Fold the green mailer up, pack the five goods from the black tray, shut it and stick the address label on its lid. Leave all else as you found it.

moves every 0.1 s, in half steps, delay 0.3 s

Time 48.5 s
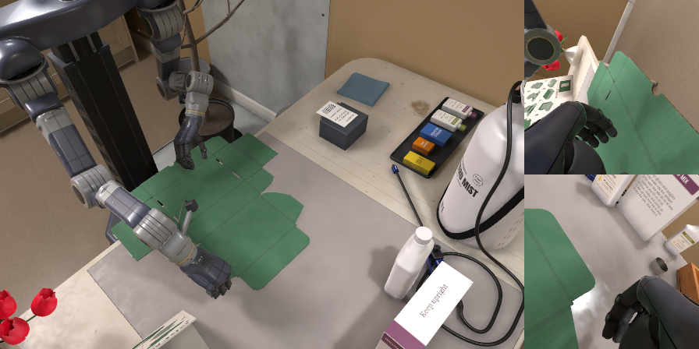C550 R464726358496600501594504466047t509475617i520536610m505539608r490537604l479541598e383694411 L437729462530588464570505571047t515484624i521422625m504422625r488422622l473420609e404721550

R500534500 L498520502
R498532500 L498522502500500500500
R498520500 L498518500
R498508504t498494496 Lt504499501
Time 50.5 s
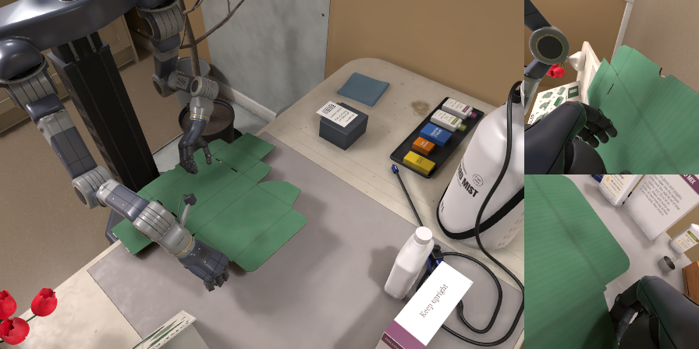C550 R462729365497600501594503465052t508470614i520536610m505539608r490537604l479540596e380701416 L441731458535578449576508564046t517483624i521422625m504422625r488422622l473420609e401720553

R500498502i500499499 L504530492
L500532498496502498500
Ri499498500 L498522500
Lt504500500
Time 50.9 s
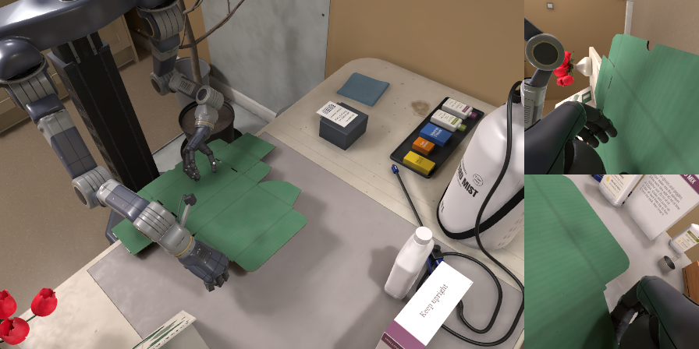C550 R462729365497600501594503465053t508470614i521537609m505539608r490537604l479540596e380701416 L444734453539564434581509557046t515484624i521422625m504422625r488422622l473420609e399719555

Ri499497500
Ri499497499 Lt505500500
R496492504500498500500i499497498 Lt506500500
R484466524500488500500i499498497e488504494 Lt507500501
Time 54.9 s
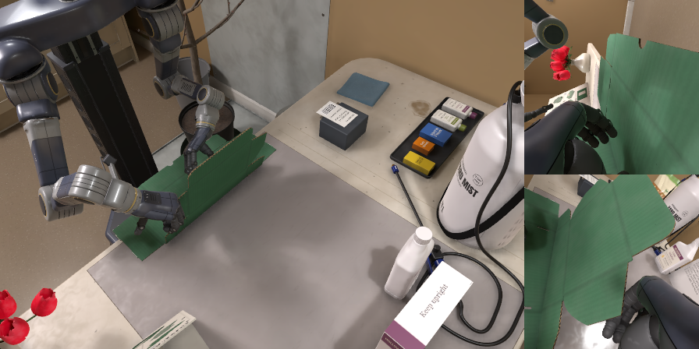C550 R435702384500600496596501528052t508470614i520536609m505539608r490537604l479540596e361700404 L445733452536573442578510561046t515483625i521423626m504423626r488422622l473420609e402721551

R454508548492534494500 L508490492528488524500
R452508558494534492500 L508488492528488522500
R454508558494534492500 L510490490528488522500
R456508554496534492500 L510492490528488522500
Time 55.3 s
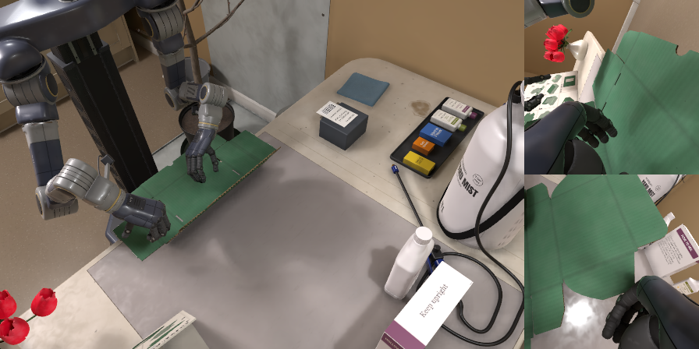C550 R426704383504599486600496503052t508470614i520536609m505539608r490537604l479540596e353707410 L447730450526589463571508570046t515484624i521422626m504422626r488422622l473420609e413724539

R460510550498534492500 L510490490528488522500
R464514550498534490500 L510490490528488522500
R468516548500534490500 L508492490526488520500
R474516548500534488500 L504494496516494512500
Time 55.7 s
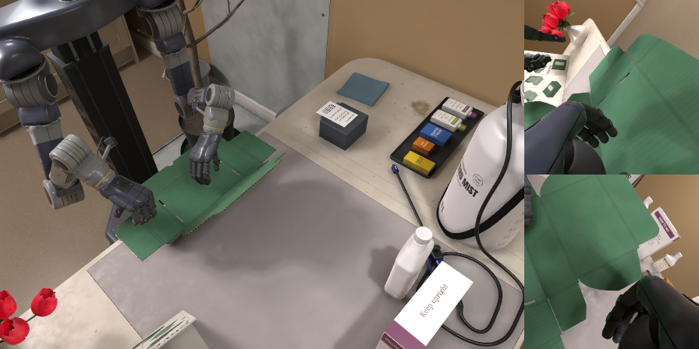C550 R417706395507598481597489477052t508470614i520536609m505539608r490537604l479540596e347717427 L448729449513598486563503578047t515484624i521422626m504422626r488422622l473420609e424723526

R478518550500532488500 L500496500504498504500
R478518550502532488500
R476516544502530488500
R484508526500520494500
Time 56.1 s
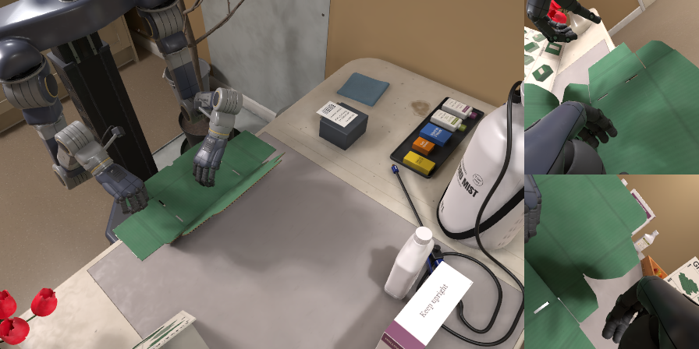C550 R410709405510597479586481452052t508470614i520536609m505539608r490537604l479540596e343724451 L450727447501600502558498582047t515484624i521422626m504422626r488422622l473420609e432720516

R494502510
hold
L500500500
B499500500
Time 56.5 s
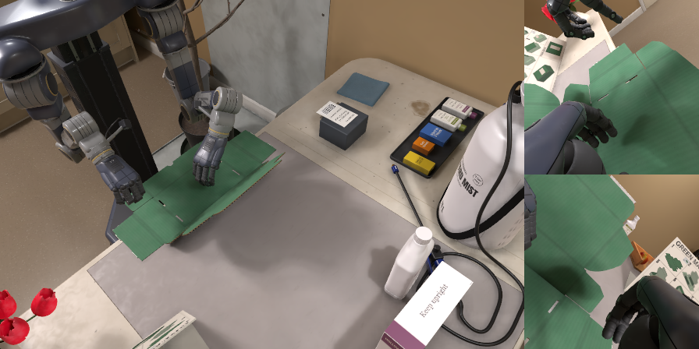C550 R407712412513597478574476438052t508470614i520536609m505539608r490537604l479540596e338721476 L449727448501600501557498582047t515484624i521422626m504422626r488422622l473420609e432720516

R498500502 B490500500
B475499500
B461498501
B455498501
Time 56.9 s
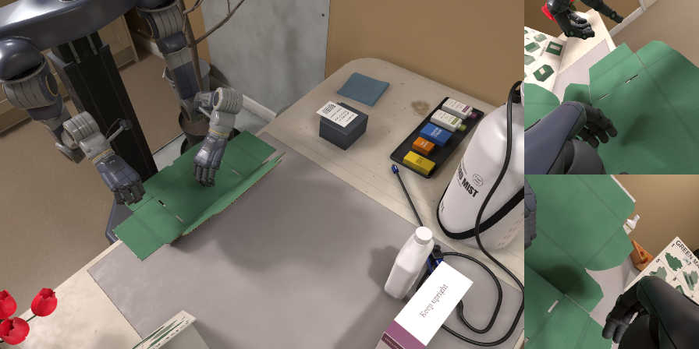C550 R407712412513597478574476438052t508470614i520536609m505539608r490537604l479540596e338721476 L450727448501600501557498582047t515484624i521422626m504422626r488422622l473420609e432720516

B458498501
B470499500
hold
hold
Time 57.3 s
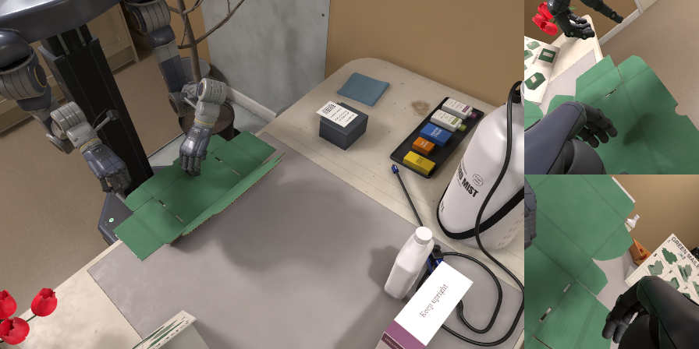C550 R393712424513597478575476438052t508470614i520536609m505539608r490537604l479540596e327721486 L436727460502600501557498582047t515484624i521422626m504422626r488422622l473420609e420720526

hold
hold
hold
hold
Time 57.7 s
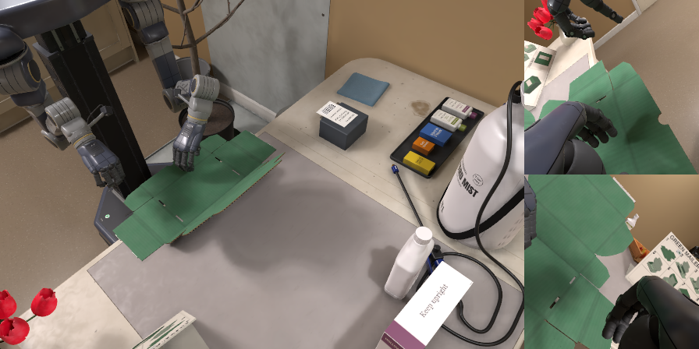C550 R390712427513597478575476438052t508470614i520536609m505539608r490537604l479540596e321721490 L433728462501600501557498582047t515484624i521422626m504422626r488422622l473420609e415720531

hold
hold
hold
hold
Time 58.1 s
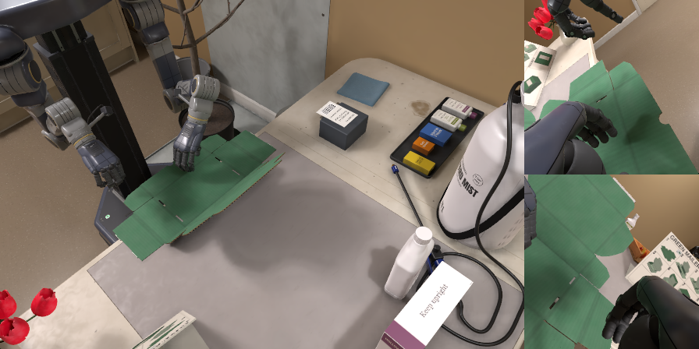C550 R390712427513597478575476438052t508470614i520536609m505539608r490537604l479540596e321721490 L433727463501600501557498582047t515484624i521422626m504422626r488422622l473420609e415720531

R498498502
R498488502e500490498 L498488502e500490500
R498472502e500474500 L498472502e500474500
R500460500e500462498 L500460500e500462500
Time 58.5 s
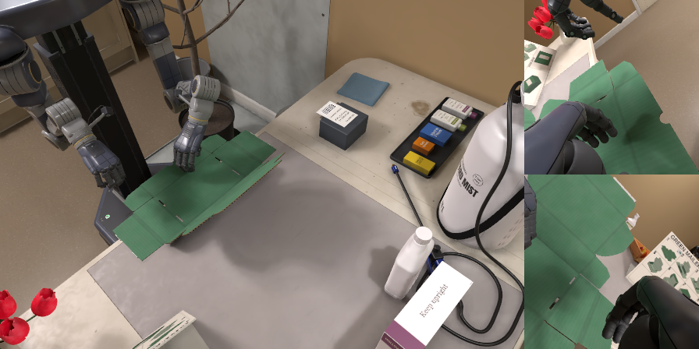C550 R390712427513597478575476438052t508470614i520536609m505539608r490537604l479540596e321721490 L433727462501600501557498582047t515484624i521422626m504422626r488422622l473420609e415720531

R500458500e500458500 L500460500e500458500
R498466502e500462504 L498466502e500464502
R498480502e498478504 L498480502e500478502
hold
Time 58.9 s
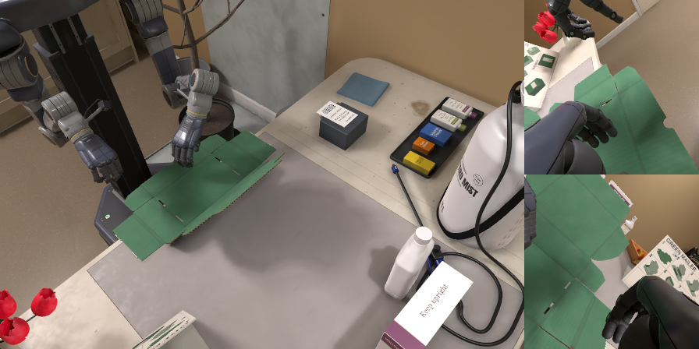C550 R390706427513597478575476438052t508470614i520536609m505539608r490537604l479540596e321717490 L433721462501600501557498582047t515484624i521422626m504422626r488422622l473420609e415715531

hold
hold
hold
R500502506500502498500t501504502i500504503m500503502r500503503l500502501 L502500498
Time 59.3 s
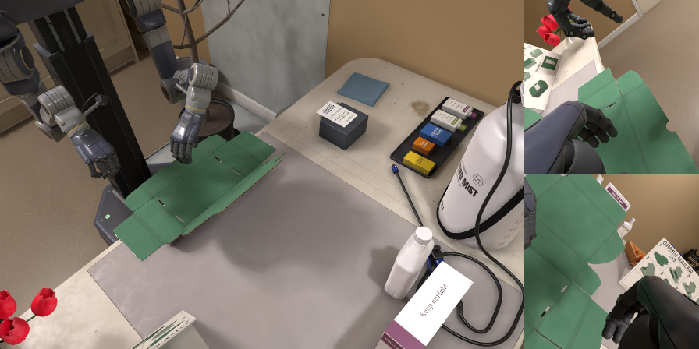C550 R390702427513597478575476438052t508470614i520536609m505539608r490537604l479540596e321711491 L433717462501600501557498582047t515484624i521422626m504422626r488422622l473420609e415710531

R504522530500514494500t507526511i501542516m499539518r498541518l493530513e462476564 L520512482500498500500
R508544558498526488500t507529510l493540513e428444612 L540528466
R508558572494532486500e414418626 L550534460500496500500
R508562574492530484500t502513501e422410604 L552536462
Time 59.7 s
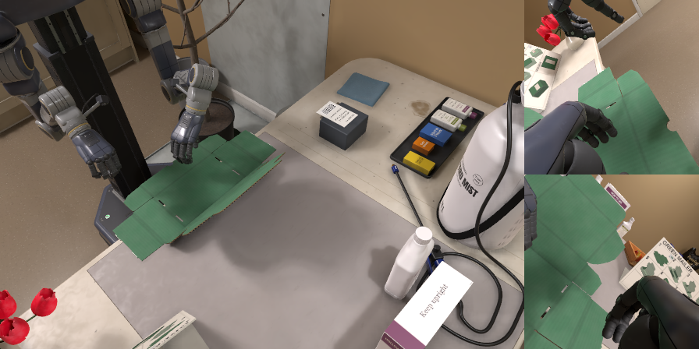C550 R390703428513597478573475436053t509472615i520539611m505541609r490539606l479541597e321711491 L434718461501600501557498582047t515484624i521422626m504422626r488422622l473420609e415710531

R510556566486520480500t500512500r500503500e430424562 L548538464500496500500
R510552554478512480500t500513500e436454516 L542540466
R508548542474508480500t500505500i500499500e446480484 L528538476498498498500
R506546534472502478500t500511500i500494499m500497499e456500464 L512534492
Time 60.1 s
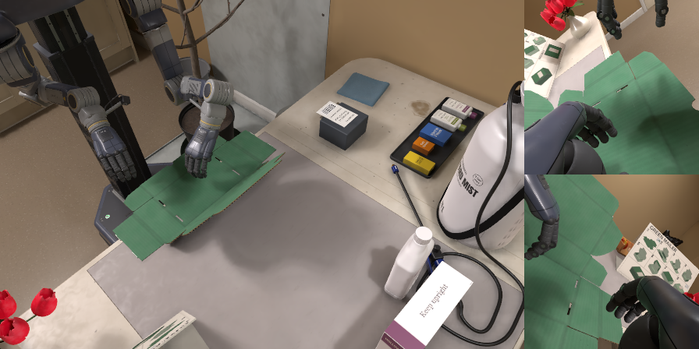C550 R393715442518594470554465424062t515501624i521578625m504577626r488578622l472580609e305695515 L445726453500600502555498583047t515484624i521422626m504422626r488422622l473420609e420708526

R506550526474500480500t500506500i499500500m500501500e472518452 L502532502
R506556518480500486500t500511500i500497500m500498500e490530450 L500532502
R504558506488500492500t500501500i500503501m500502500e504530460 L500522500
R506560496e512526474 Li499499500
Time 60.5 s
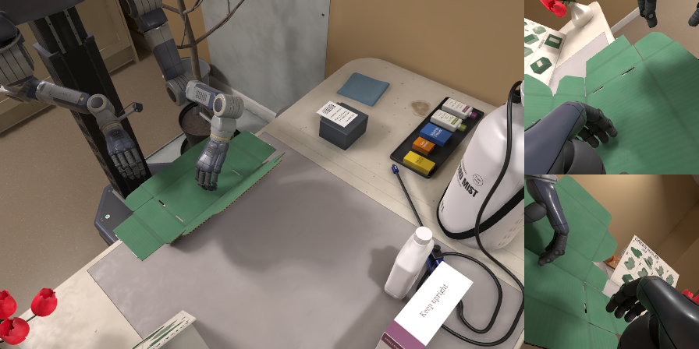C550 R395726451530582452545443431048t515513624i521575625m504576625r487578622l472580609e292689514 L450734449501600502554498584047t515484624i521422626m504422626r488422622l473420609e422706524

R514542486e520522486
R524514476500502500500e526520494
R524484478e522512504 L500516504
R518458486e512500512 Li499498501m499498501
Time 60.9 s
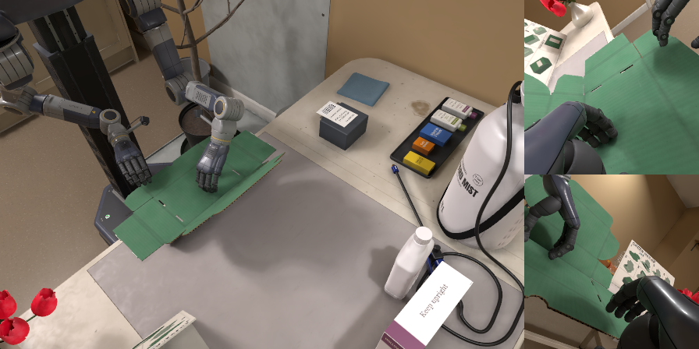C550 R397739451535577446542436436046t515517624i521577626m504578625r487578622l472580609e292696505 L450736448501600500554500584045t515484624i522423625m504423625r488422622l473420609e421707525

R518444484502498502500e510496518
R522442478504498502500t500501500e520496522 Li498498501m499497501
R522454476512496508500t501504500e534494536 Lt500501501i499497501
R522468478524492516500t503508500e548494544
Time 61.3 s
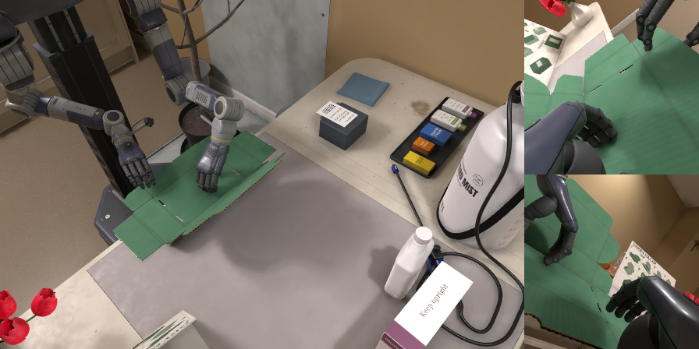C550 R401734447534577446541436435049t515514624i521577626m504578625r487578622l472580609e296698505 L450736448501600500554500584045t515484624i521423625m504423625r488422622l473420609e421707525

R524474476528490518500t504509500e556512520 Lm501498500
R526478476526490518500t504510500e552540468
R528484478528488518500t504511499e552556430 Lt500503500i501499500
R530488478528488520500t504511499 L496518504m500501500
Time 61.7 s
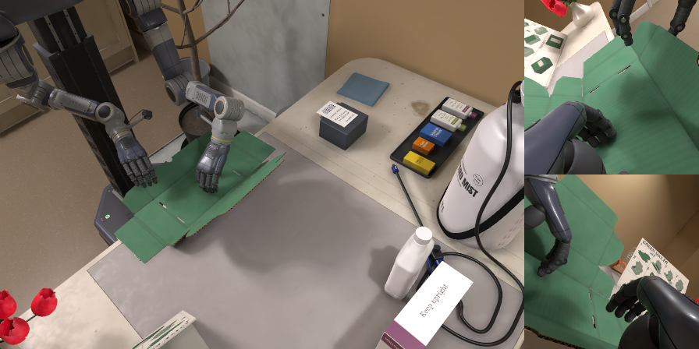C550 R405726443529586457549449430053t513510624i521577626m504578625r487578622l472580609e303697513 L450736448501600499554500584046t515483625i520422626m503422626r488422622l473420609e421707525

R530492480526488520500t504511499 Lt500504500
R528496482524488520500t504510499 Li502499500
R526500480522488518500t504510499 Lm500501500
R532506472516486516500 Lm500502500
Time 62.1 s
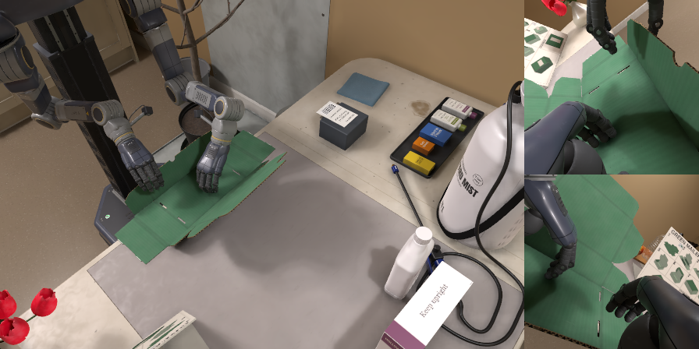C550 R411723438518596478561471426049t514513624i521577626m504578625r487579622l472580609e315707500 L450736448501600499554500584046t515483624i520422625m504421625r488422622l473420609e421707525

R540508468508486510500t504510500e532494356 Lt500504500
R538510468498492498500e514494444
R526510478492496492500
R504504498500500500500t502506500 L498516508504500500500
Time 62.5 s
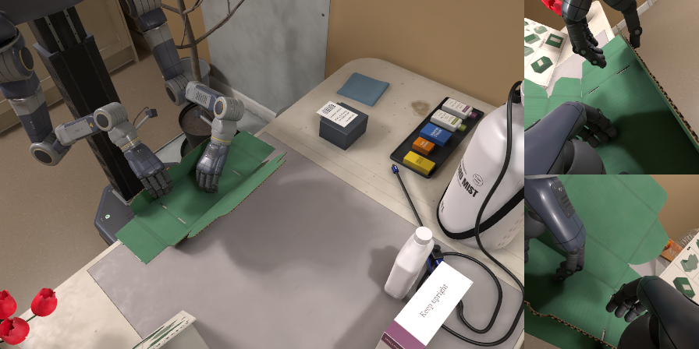C550 R417724434508599492571489431047t516516624i521577626m504578625r487579622l472580609e325714467 L450736448501600500554500584046t515484624i521422625m504422625r488422622l473420609e421707525

R484498516508504508500
R470494526502512502500t501503499 Li502498501
R466492530494516492500
R470494528486516486500t499500500 Li501498501
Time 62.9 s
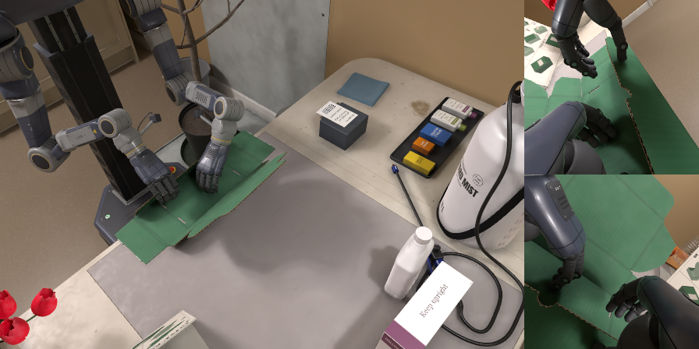C550 R420725431509599492573488433043t517520625i521577626m504578625r487579622l472580609e327713459 L450736448501600500553500584047t515484624i521422625m504422625r488422622l473420609e421707525

R474498524482512484500t499499500e466482658 Li501498501
R470502516486508486500t499499500e460468634
R466506506492502488500t500499500 Lt500501500
R462512486502494492500t500498500
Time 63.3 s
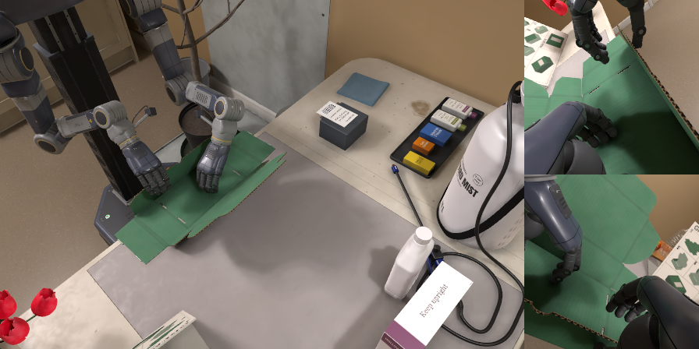C550 R414723437514598485565479427043t516520624i521577626m504578625r487579622l472580609e323713479 L450736448501600499553500585048t515486624i521422625m504422625r488422622l473420609e421707525

R458514466516486496500 Lt500500501i500499500m500499500
R458512456524480498500t499498500
R460512456526478498500t499498500 Lt500499500i500500501
R474508472518484498500 Lt500499500
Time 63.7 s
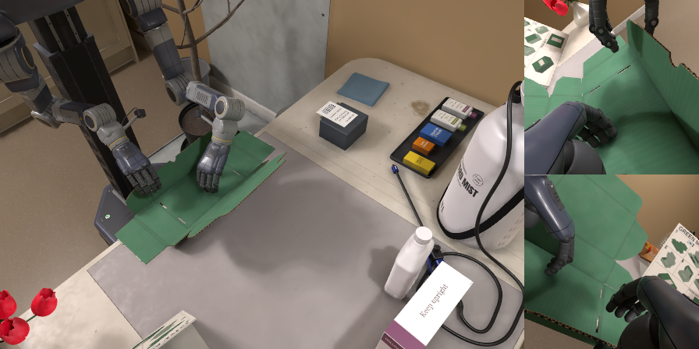C550 R407725436522596484564473428044t516518624i521577626m504578625r487578622l472580609e315707501 L450736448501600499553500585048t515486624i522421626m504423625r488422622l473420609e421707525

R490502492
L496518508t500499500i500499500
hold
R500500500
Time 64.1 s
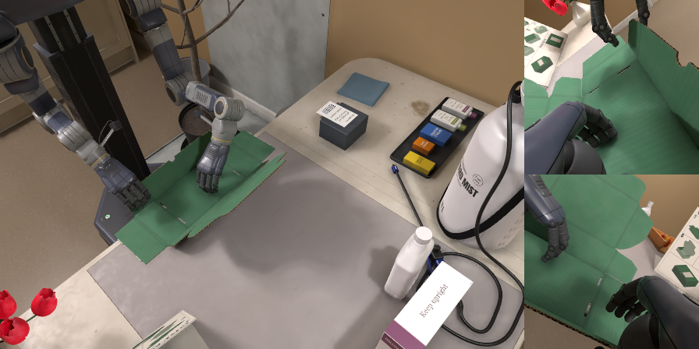C550 R400727429525597501573482434046t515516624i521577626m504578625r487579622l472580609e317709497 L450736448501600500553500584047t515485625i521423626m504422625r488422622l473420609e422707524

R494498480500498500500
R486496454500494500500 Li501500500
R502492446500494500500
R530488454
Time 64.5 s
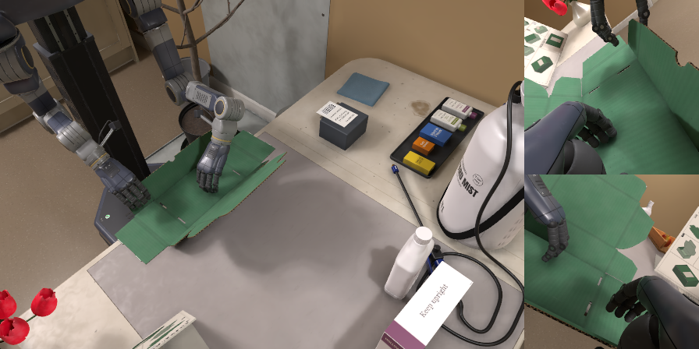C550 R400727429524597501573483434047t515516624i521577626m504578625r487578622l472580609e317709497 L450736448501600500553500585047t515484625i521422625m504422625r488422622l473420609e421707525

R552488470 Li501501500
R562492486
R566496504500500502500t501502500
R564500520498502508500 Lt501499499
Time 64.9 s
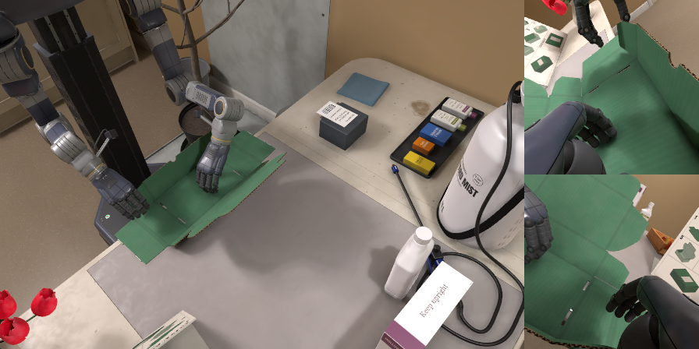C550 R403725418524597502575483436049t515514624i521577626m504578625r487579622l472580609e322712486 L450736448501600500553500585047t515485625i521422625m504422625r488422622l473420609e421707525

R558504536498502518500t502503500 Li501501501
R548508550498502526500
R528512558500502528500
R510516560502500528500 Lt500500501
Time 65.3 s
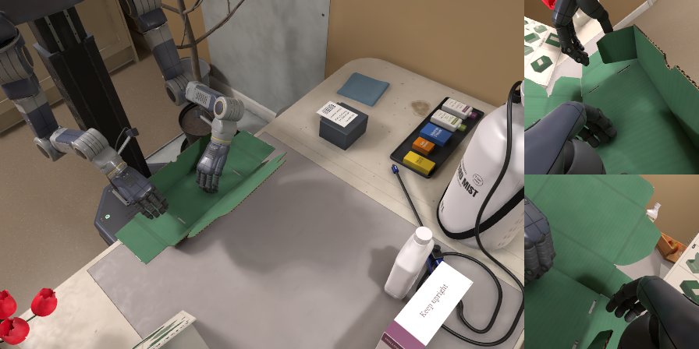C550 R416725420519598502575486436048t514515624i521577626m504578625r487579622l472580609e326714472 L450736448501600500553499585047t515485624i521422625m504423625r488422622l473420609e421707525

R496520556504500522500
R490520550506500514500 Lm499499501
R488500514502500500500 Lt499501500
R488468466494500484500t501498500 Li500501500m499500500
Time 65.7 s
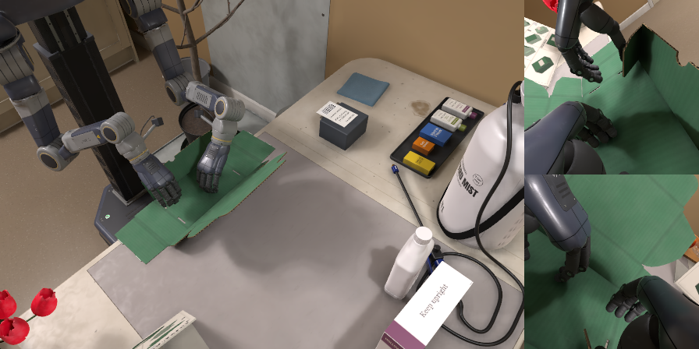C550 R421728432498600502576503435045t515518624i521577626m504578625r487579622l472580609e333713460 L450736448500600499553501585046t516483624i521422625m504422625r488422622l473420609e421707525

R478456442494500472500 Lt499502500m501500500
R462462440500498468500
R456472440500498470500t500499500 Lm501500500
R460482438498498476500t499499500
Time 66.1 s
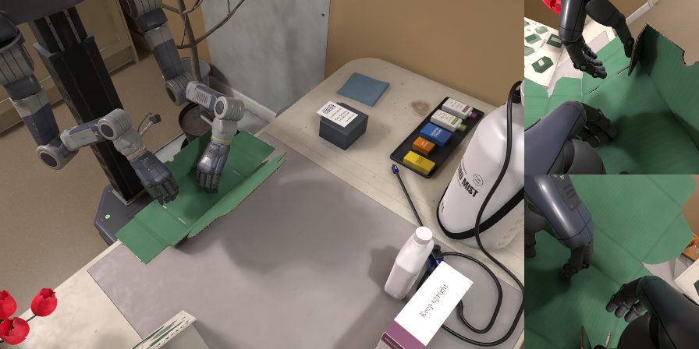C550 R418725431503600501576498435045t516517624i521577626m504578625r487579622l472580609e332713462 L450736448501600499553500585046t515483624i521422625m504422625r488422622l473420609e421707525

R478486428498500488500
R498488416498502498500 Lt500502500
R524494410 Lm499499500
R546506414
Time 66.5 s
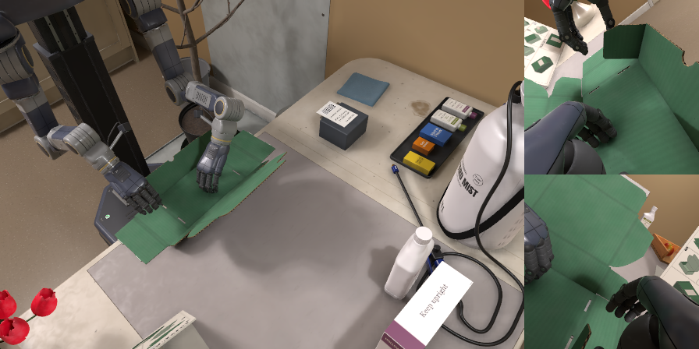C550 R410720417523597501575483436047t515516624i521577626m504578625r487578622l472580609e326714473 L450736448501600499553500585046t515483624i521422625m504422625r488422622l473420609e421707525

R558512420500500498500
R562514426e530478422 Li501501501
R560524440502500496500 Lt499502501
R554536454504500492500
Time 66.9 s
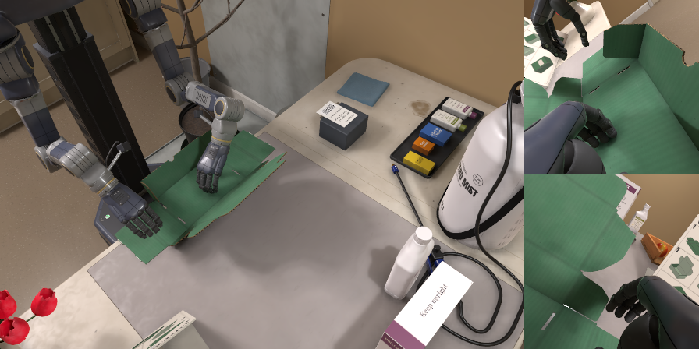C550 R417720398522597501575483436047t515516624i521577626m504578625r487579622l472580609e332713458 L450736448501600500553500585046t515484624i521422625m504422625r488422622l473420609e421707525

R540548488504498490500
R522556522504498488500 Li501500500m500501500
R498546546504498490500
R474524556504498492500
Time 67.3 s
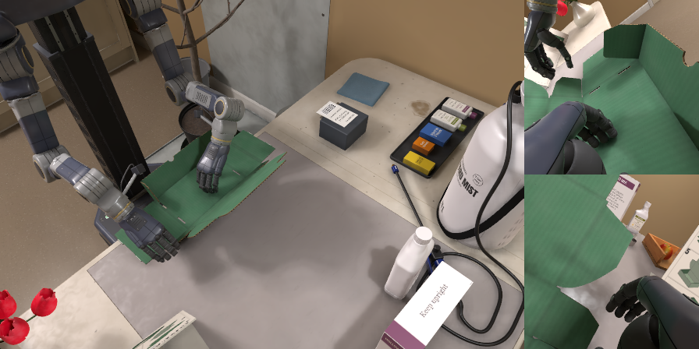C550 R429726385526596504575482436047t515516624i521577626m504578625r487579622l472580609e338708445 L450736448501600499553500585047t515484625i521423626m503422625r488422622l473420609e421707525

R464494552
R466472546498500502500
R470466548496502506500
R474468554494502506500
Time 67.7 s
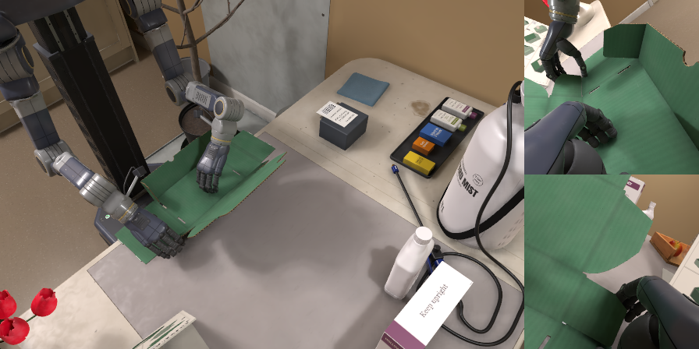C550 R427733395533594507574479437048t515516624i521578626m504578625r487578622l472580609e334711453 L450736448501600500553500585046t515484625i521422625m504422625r488422622l473420609e421707525

R492472558492502506500i500499499 Lt499502499
R512478560492502508500
R532486554492502508500
R548492546490500508500
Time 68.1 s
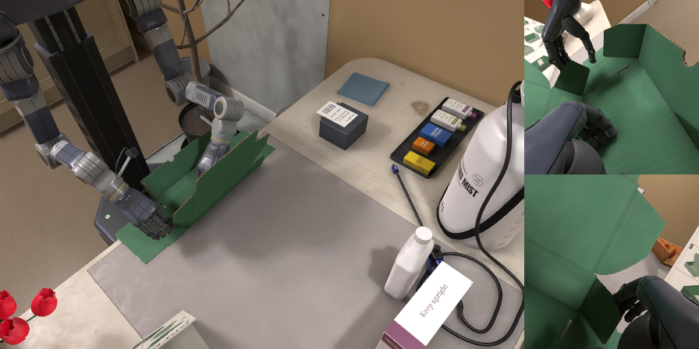C550 R421726405530595503574479436048t515516624i521578626m504578625r487579622l472580609e330713463 L450736448501600500553499585046t515484625i521423625m504423625r488422622l473420609e421707525

R556504536490500508500i501500500 Lt501499500m501500500
R558516526490502508500
R556524518492502508500 Lt501498501i500500501
R550526508492502506500
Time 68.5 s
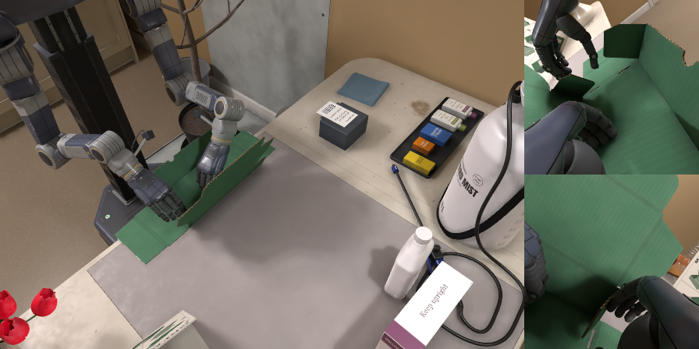C550 R429724416524597496575479437047t515516624i521577625m504578625r487579622l472580609e331713463 L450736448501600499553500585048t514486624i521422625m504423625r488422622l473420609e421707525

R508506496498500500500i500500501 Lm500499500
R456474484506498494500
R426468462510498488500 Lt501499500
R422482444510496484500 Li500501500
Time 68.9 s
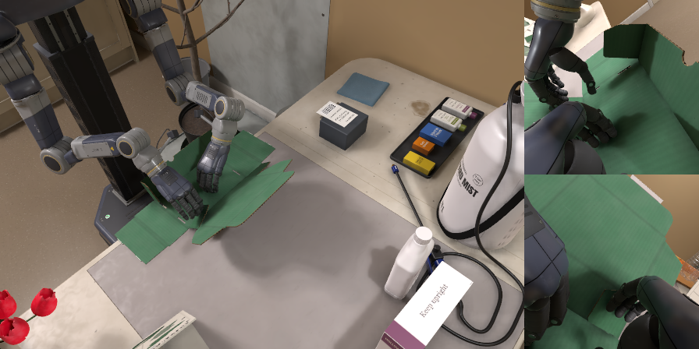C550 R440729419519598490575479437047t515516624i521577625m504578625r487579622l472580609e338712456 L450736448501600499553500585047t514485625i521422626m504423625r488422622l473420609e421707525

R418488452502490486500
R408484478492484492500 Lm500501500
R402484498484482494500 Lt502498500
R400492506480480492500
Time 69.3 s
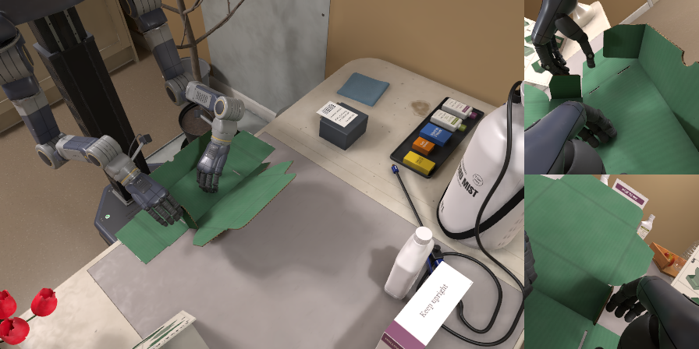C550 R424724410528596496574476438047t515516624i521577626m504578625r487579622l472580609e331713463 L450736448501600499554500584048t514485625i521422626m504422625r488422622l473420609e421707525

R404504512478480486500
R408516516478482480500 Li501501500
R410522516478482478500e510476588
R412522512480482478500e520480558
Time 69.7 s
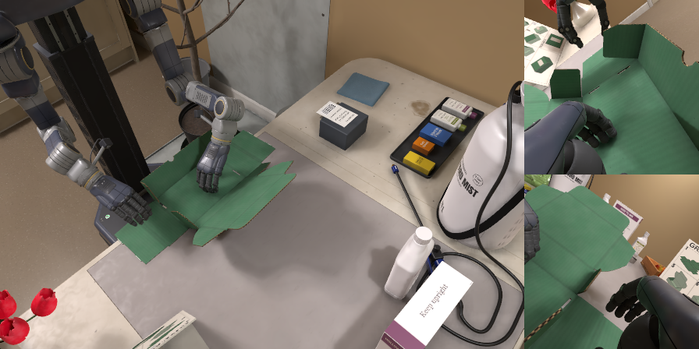C550 R403721409536593489580463452047t515516624i521577626m504578625r487579622l472580609e324713481 L450736448501600500554500584047t514485625i521422626m504423625r488422622l473420609e421707525

R440514508486488484500
R476506504494494492500 Lt502498499
hold
hold
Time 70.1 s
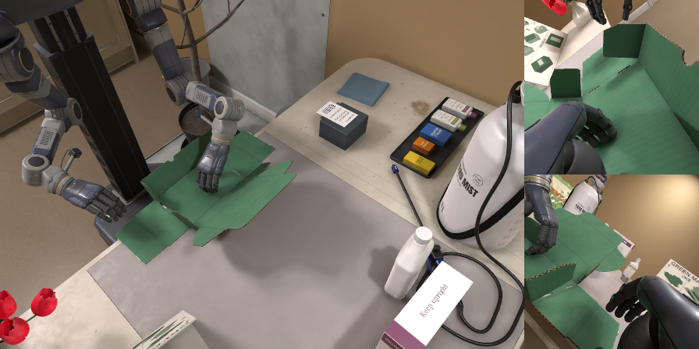C550 R385724412552583480577444469047t515516624i521577626m504578625r487578622l472580609e326708500 L450736448501600500553500585047t515484625i521422625m504423625r488422622l473420609e421707525

Lt501499500m499499500
Li500501500
Lt500500501
Lt500501501m500499501
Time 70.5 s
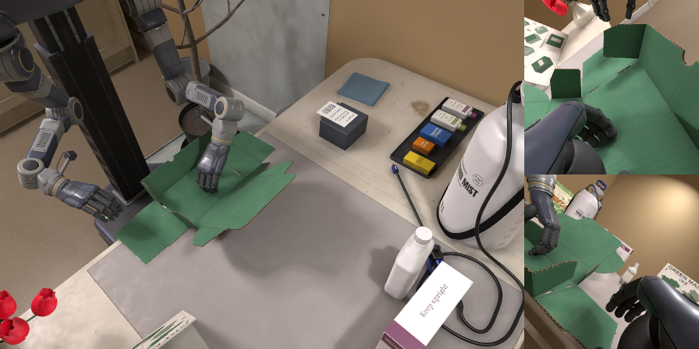C550 R384725412554582480576442471047t515516624i521577626m504578625r487579622l472580609e326708502 L450736448500600499553500585045t516483624i521422625m504423625r488422622l473420609e421707525

hold
Lt500502501i500502501
hold
Lt499503501
R500510500 L494506508t499508500i500496501m500493501r500495500l500495500
